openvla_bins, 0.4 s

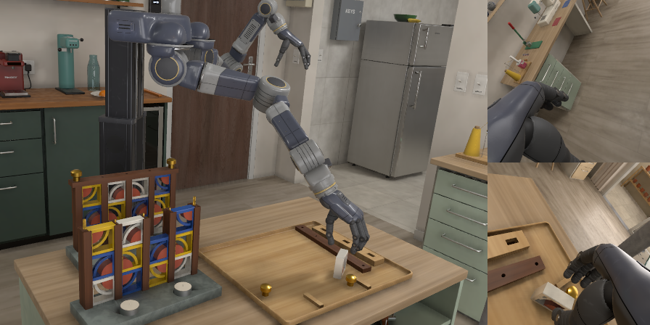R 248 200 1207, -7 96 29, 92 17 -35, 44, tips 15 17 124, 21 76 125, 4 77 125, -12 76 122, -28 78 109. L 188 -383 1905, -8 96 28, -99 -10 6, 96, tips 15 12 123, 21 -106 124, 4 -106 125, -13 -107 122, -28 -104 102. Base. Camera 604, 7 -96 -28

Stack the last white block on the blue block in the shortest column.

126 146 133 126 128 128 83 129 137 127 128 122 128 128 125 128 128 128 128 128 128 128 128 128 128 128 128 128 255 128 128 128 128 128 128 128 128 128 128 128 128 128 128 128 128 128 128
